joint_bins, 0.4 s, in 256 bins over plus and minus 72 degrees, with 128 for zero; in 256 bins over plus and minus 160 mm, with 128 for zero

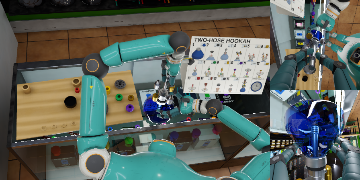R joints 62 56 -52 117 102 -36 -118, 408 32 87, 9 90 -42, -100 9 -2, 90, tips 0 -52 146, 12 62 148, -12 48 147. L joints 124 45 -73 85 -60 104 -88, 404 42 274, 0 0 -100, -93 -36 0, 1, tips 0 9 144, 12 -11 147, -12 -9 146. Torso joints 487. Base. Camera -257 95 1190, 54 6 -84, 22 -97 7

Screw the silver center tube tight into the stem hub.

128 128 128 128 128 128 128 152 128 128 128 128 128 128 128 128 128 124 129 134 129 125 130 46 0 128 130 128 128 127 128 128 127 129 129 128 128 128
